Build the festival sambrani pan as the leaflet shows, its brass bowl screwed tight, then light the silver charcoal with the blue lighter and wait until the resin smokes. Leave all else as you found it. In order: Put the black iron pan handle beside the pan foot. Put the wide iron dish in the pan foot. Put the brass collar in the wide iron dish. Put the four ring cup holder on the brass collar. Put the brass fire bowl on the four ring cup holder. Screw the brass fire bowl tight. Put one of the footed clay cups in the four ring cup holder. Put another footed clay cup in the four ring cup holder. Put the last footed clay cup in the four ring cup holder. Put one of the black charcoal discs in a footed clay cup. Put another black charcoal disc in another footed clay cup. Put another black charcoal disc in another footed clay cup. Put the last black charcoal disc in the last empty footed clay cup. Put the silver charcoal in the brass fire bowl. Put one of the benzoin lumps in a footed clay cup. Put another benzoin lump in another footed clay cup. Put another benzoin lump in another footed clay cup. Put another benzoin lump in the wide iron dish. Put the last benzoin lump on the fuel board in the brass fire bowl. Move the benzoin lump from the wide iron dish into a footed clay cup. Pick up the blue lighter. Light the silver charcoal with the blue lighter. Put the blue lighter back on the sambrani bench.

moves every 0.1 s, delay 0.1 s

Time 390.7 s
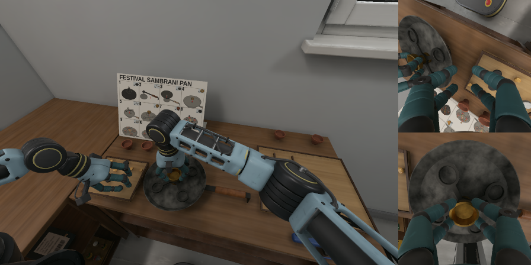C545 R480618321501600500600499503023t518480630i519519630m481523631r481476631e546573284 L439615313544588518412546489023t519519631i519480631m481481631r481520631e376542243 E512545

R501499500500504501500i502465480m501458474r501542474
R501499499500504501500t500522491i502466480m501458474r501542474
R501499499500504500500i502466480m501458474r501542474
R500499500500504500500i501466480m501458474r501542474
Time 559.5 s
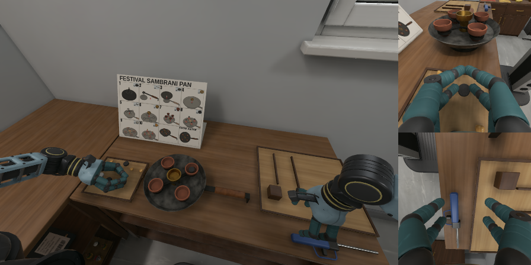C545 R572620286500600501516499599065t519459632i519541631m481541631r481459631e623565228 L426632322587550498497501400000t519507631i519494631m481482631r481516632e374557263 E512545

L513467496500505500500
L518462495500506500500
L525461492500508500500
L533465490500511500500
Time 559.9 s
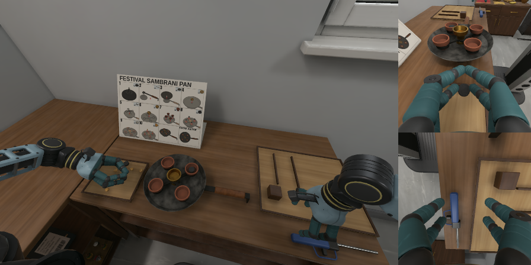C545 R572620286500600501516499599065t519459632i519541631m481541631r481459631e623565228 L432620320586550492491501400000t519507631i519494631m481482631r481516632e373554259 E512545

L540472489500513499500
L545479488500515499500
L548484487500516499500
L549488486500516500500
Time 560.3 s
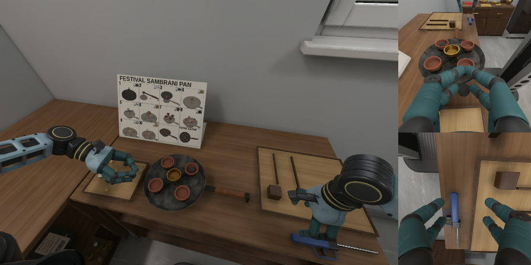C545 R572620286500600501516499599065t519459632i519541631m481541631r481459631e623565228 L444613317584550481477501403000t519507631i519494631m481482631r481516632e373554261 E512545

L549492485500514500500
L550495484500513500500
L551498484500512499500
L551500485500511499500
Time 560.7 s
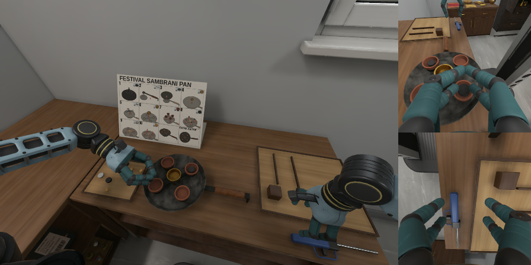C545 R572620286500600501516499599065t519459632i519541631m481541631r481459631e623565228 L460611312580550467461501408000t519507631i519494631m481482631r481516632e375558269 E512545

L549501486500510500500
L547502486500510500500e519511533
L542502487500509500500
L535503489500508500500
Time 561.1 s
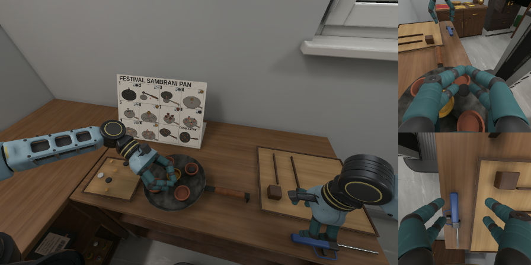C545 R572620286500600501516499599065t519459632i519541631m481541631r481459631e623565228 L478611307575550456449501414000t519507631i519494631m481482631r481516632e382563282 E512545

L524508492
L514512495501503500500
L506513497
L502511498
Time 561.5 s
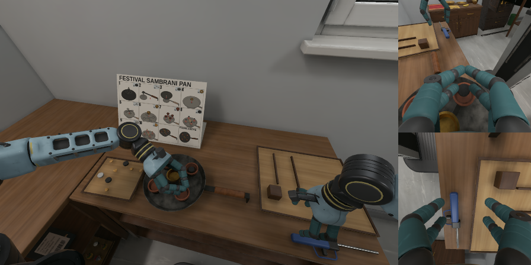C545 R576616285500600501517499598065t519459632i519541631m481541631r481459631e626562227 L488610305572550452444501417000t519507631i519494631m481482631r481516632e389561288 E512545

hold
L500503499
hold
hold
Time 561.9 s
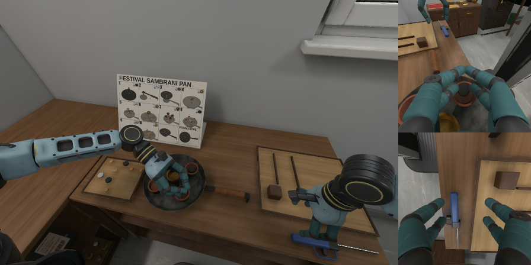C545 R576616285500600501517499598065t519459632i519541631m481541631r481459631e626562227 L488612305572550452444501417000t519507631i519494631m481482631r481516632e390562289 E512545

hold
L500501499
L500503499
L500505499
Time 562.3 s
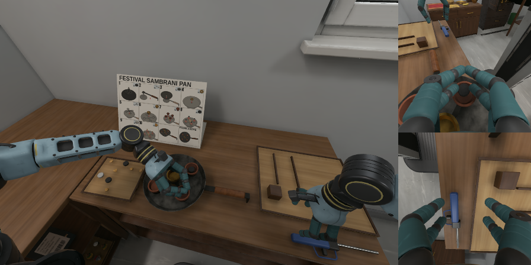C545 R576616285500600501517499598065t519459632i519541631m481541631r481459631e626562227 L488613305572550452444501417000t519507631i519494631m481482631r481516632e390562289 E512545

L500506499
L500505499
L499504499
hold
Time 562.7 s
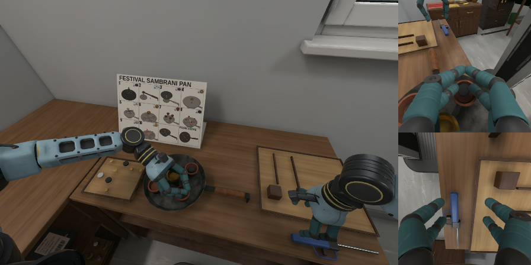C545 R576616285500600501517499598065t519459632i519541631m481541631r481459631e626562227 L488615305572550452444501417000t519507631i519494631m481482631r481516632e390563289 E512545

hold
hold
L500500499
hold
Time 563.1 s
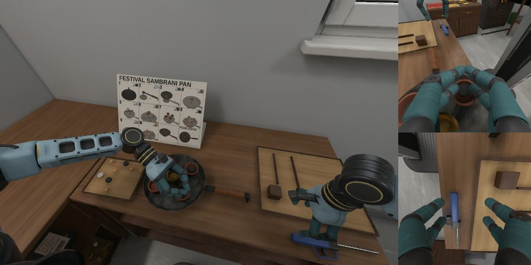C545 R576616285500600501517499598065t519459632i519541631m481541631r481459631e626562227 L488615305572550452444501417000t519507631i519494631m481482631r481516632e390563289 E512545

Lt500498499i500504498m500506499r500494498
Lt500506500i500495499m500501499r500500499
Lt500514500i500485500m500496500r500506500
Lt500516500i500483500m500494500r500508500
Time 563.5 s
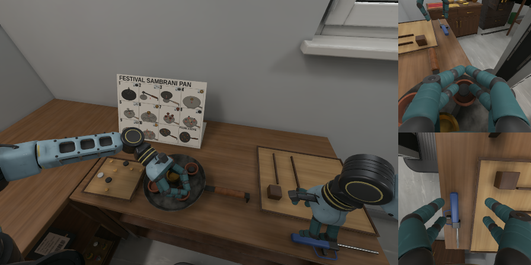C545 R576616285500600501517499598065t519459632i519541631m481541631r481459631e626562227 L488615305572550452444501417001t519510631i519492631m481482631r481517631e390563289 E512545

Li500486500m500494500r500508500
Lm500494500r500508500
Lr500506500
Lm500498500r500503500
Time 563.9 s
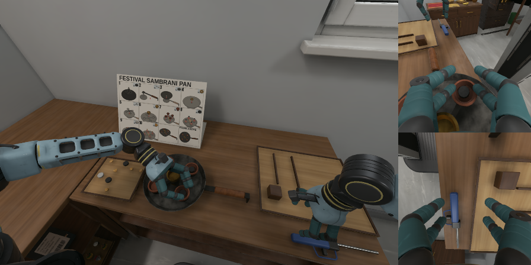C545 R576616285500600501517499598065t519459632i519541631m481541631r481459631e626562227 L488615305572550452444501417030t519524631i519477631m481476631r481524631e390563289 E512545

Lm500501500r500499500
hold
L500496499
L500489499
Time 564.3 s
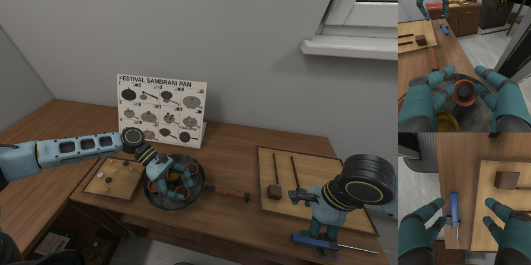C545 R576616285500600501517499598065t519459632i519541631m481541631r481459631e626562227 L488615305572550452444501417032t519524631i519476631m481476631r481524631e390563289 E512545

L493483501500498499500
L482480504500496499500
L468483508500493500500
L457488511500491500500
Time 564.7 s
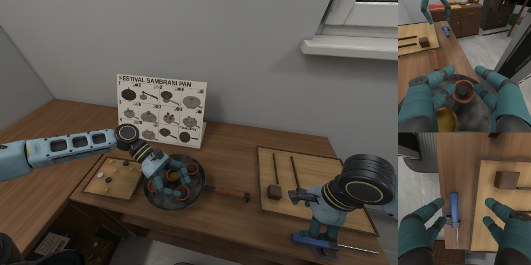C545 R576616285500600501517499598065t519459632i519541631m481541631r481459631e626562227 L484609307574550455447501415032t519524631i519476631m481476631r481524631e386560284 E512545

L449494513500489500500
L446497514500489500500
L445498514500488500500
L445499514499488500500
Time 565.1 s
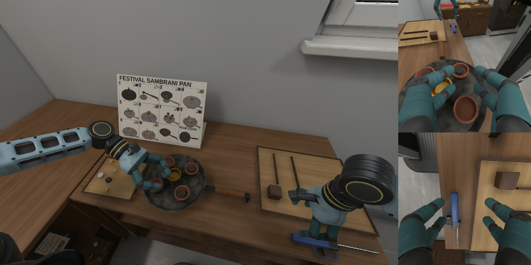C545 R576616285500600501517499598065t519459632i519541631m481541631r481459631e626562227 L469608311578550464457501410032t519524631i519476631m481476631r481524631e381557276 E512545

L445500514499488500500
L445503513500488500500
L445506514500488500500
L445509514500487500500
